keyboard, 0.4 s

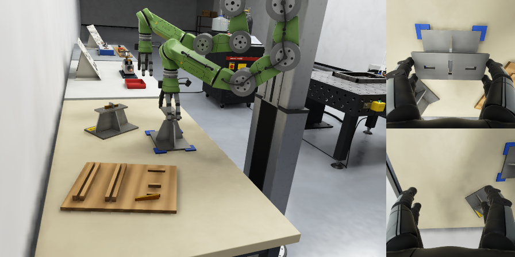R -225 303 1516, 0 100 0, 30 0 -95, 126, tips 18 -74 147, 18 74 147, -18 74 147, -18 -74 147. L -72 403 1186, 1 100 0, 33 0 -95, 126, tips 18 74 146, 18 -76 145, -18 -76 145, -18 74 145. Base. Camera 539, 3 37 93, 100 -8 0

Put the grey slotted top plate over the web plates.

L> d1 f4 x6 thumb 0 -3 0 index 0 4 0 middle 0 4 0 ring 0 -3 0
